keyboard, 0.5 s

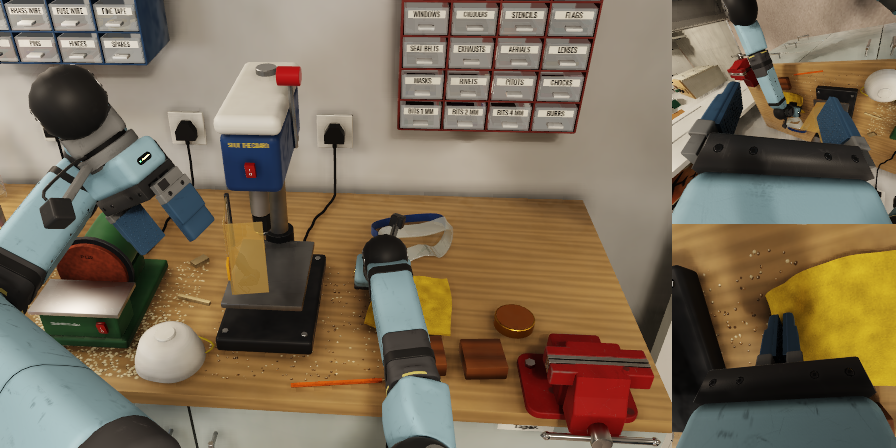R 70 783 948, 1 82 57, 99 7 -11, 4. L -195 413 602, 51 85 -15, -72 52 47, 94. Camera 818, -1 56 83, 100 2 0

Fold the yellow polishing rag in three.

R> d44 r12 s5 i2 j12 x4
